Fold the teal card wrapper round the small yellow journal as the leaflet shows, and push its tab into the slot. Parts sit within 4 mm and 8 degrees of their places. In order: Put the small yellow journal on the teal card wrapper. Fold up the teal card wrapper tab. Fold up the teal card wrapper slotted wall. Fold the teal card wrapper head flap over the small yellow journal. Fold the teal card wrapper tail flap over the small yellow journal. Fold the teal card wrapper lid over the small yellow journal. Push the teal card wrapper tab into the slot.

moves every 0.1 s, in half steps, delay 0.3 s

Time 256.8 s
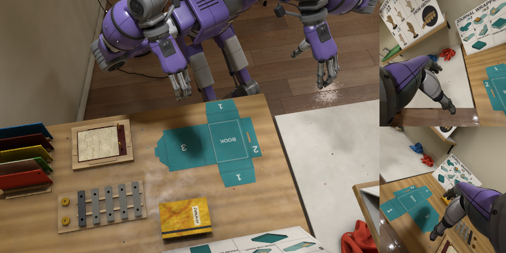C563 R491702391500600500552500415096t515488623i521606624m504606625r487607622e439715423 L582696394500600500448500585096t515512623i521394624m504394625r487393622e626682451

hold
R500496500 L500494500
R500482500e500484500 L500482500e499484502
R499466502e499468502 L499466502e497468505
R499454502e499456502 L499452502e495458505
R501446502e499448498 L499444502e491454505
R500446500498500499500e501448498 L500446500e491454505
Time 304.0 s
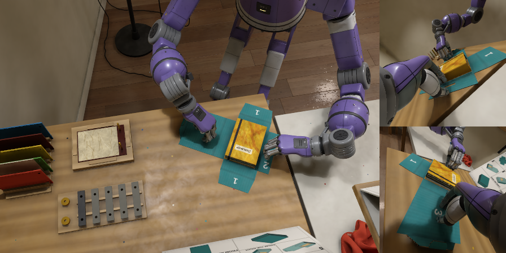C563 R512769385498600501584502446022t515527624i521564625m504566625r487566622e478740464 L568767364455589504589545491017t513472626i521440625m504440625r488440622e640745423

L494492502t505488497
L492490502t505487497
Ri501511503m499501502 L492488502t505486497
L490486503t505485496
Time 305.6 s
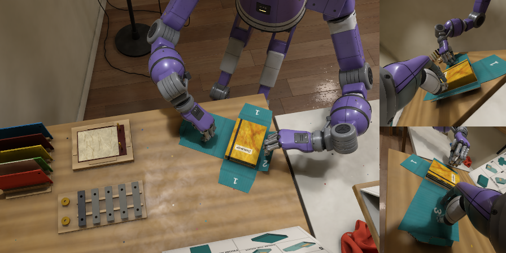C563 R511767385499600500585501447029t515528624i521577627m504567626r487566622e477740464 L567758365455589504589545491005t518460622i521440625m504440625r488440622e641743421

R498492501 L502498499
hold
hold
R500500500 L500500500
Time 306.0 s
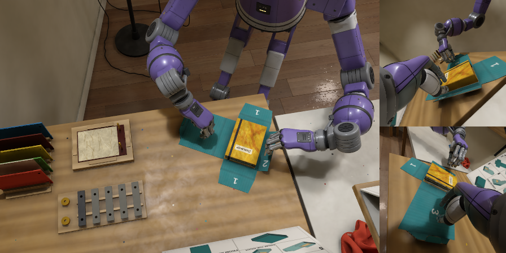C563 R510764385499600501585501447023t515528624i521567626m504566625r487566622e476739463 L568757364455589504589545492011t515466624i521440625m504440625r488440622e642743421

hold
R501498502t500496500i500503500m500503500r500503500 L498498499t500503500i500497500m500497500r500497500
R502486508t500491500i500508500m500508500r500509500 L489488489500500494500t500509500i500492500m500491500r500491500
R504472515499502498500t500491500i500509500m500509500r500509500 L480478478500496485500t500511500i500489500m500489500r500491500
R509466525497506497500i500506500m500506500 L476474473501486481500r500491500
R515468531497512495500t500497500 L475478478503478481500
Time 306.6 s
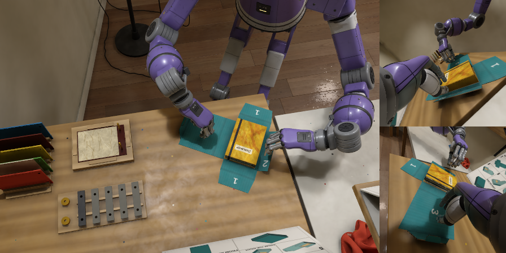C563 R510762386499600501585501447030t515525624i521569626m504569625r487570622e476738463 L567756364456590504589544492017t515469624i521437625m504437625r488437622e641742419

R521474532494518493500 L478484481505472480500r500498500
R525480531494522493500 L481490482505470480500t500501500
R527482530494524493500e509526535 L483492484504468482500
R531484529494524493500 L485492483504468482500
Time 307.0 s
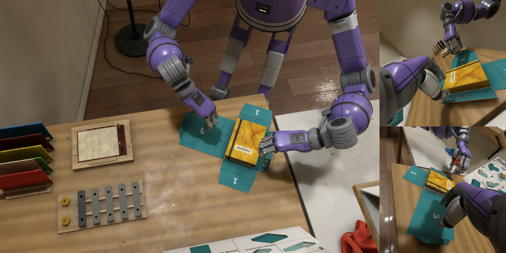C563 R513755392502600497580496440042t515519624i521575626m504575625r487576622e474740468 L563752358469595501595530507033t515477624i521429625m504429625r488428622e639738413

R531486529492524494500 L485490483504468482500
R529488532492524494500 L485492483506468482500
R529488532494524493500 L484494486506468482500
R535488530494524491500 L482494486506466482500
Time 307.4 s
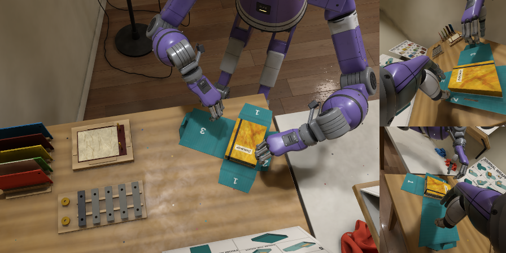C563 R520752398506599491567490427042t515519624i521575626m504575625r487576622e476746476 L560750355483598499594517530034t515478624i521429625m504429625r488428622e637736410

R540492525492522492500 L482494486505466480500
R541496522492520494500 L483494484505468480500
R547498521492518494500 L483494482506468482500
R552500517492516494500 L483496482506468482500
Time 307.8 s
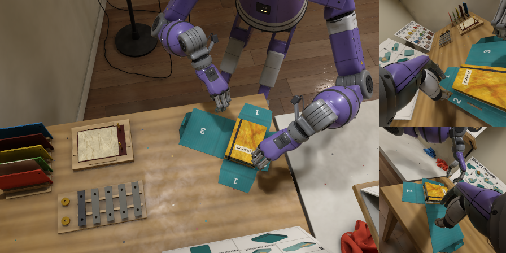C563 R527749404509598484553482417042t515518624i521575626m504575625r487576622e480751482 L557749352496600501585503552034t515478624i521429625m504429625r488428622e631734405

R563506512491512496500 L478498481506468482500
R573510509491510496500 L476498480506468482500
R576512507491508496500 L475500478506470482500
R578512506491508496500 L470504475506470482500
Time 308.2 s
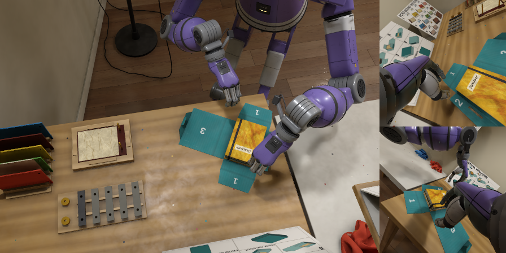C563 R538750407511597477542475413042t515518624i521575626m504575625r487576622e489756486 L554748348509599506570489571034t515478624i521429625m504429625r488428622e621730400

R578514506488508495500 L460510473507470481500
R574518505488508495500e538512517 L450518468509472481500
R565528503488506495500e522508521 L438534463510478485500
R552538501489504497500 L433550460510484489500
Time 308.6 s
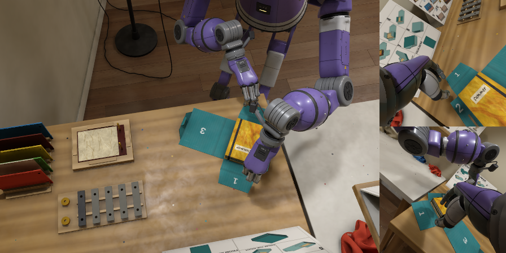C563 R555752408512594470535467412042t515518624i521575626m504575625r487576622e503761489 L548749343520597515550477583034t515478624i521429625m504429625r488428622e607725395

R537542500491502496500 L453556473506490492500
R518534499493500498500 L483548490501496498500
R508522500 L499536496
R502510499499500498500 L501518498
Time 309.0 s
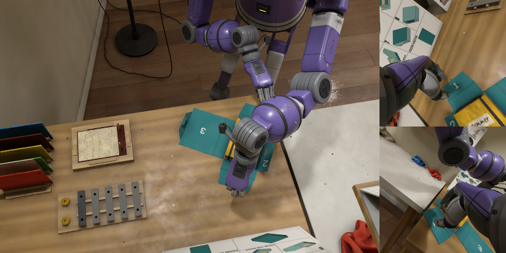C563 R566759408513592462531460414042t515518624i521575626m504575625r487576622e508763495 L536757336526593526536466587034t515478624i521429625m504429625r488428622e587716394

R500504500499500498500
R498502501
hold
hold
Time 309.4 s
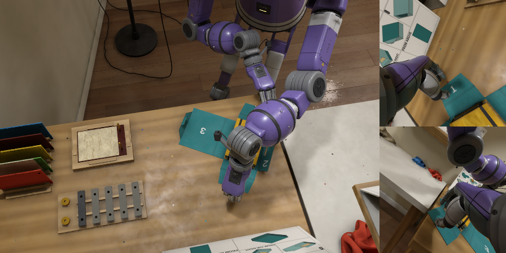C563 R567762408515591461531458415042t515518624i521575626m504575625r487576622e507763497 L536762335526593526536466587034t515478624i521429625m504429625r488428622e587718395

R499514496 L501514504
R498526494 L505528509
R498526494 L507528511
R498516492 L505518511
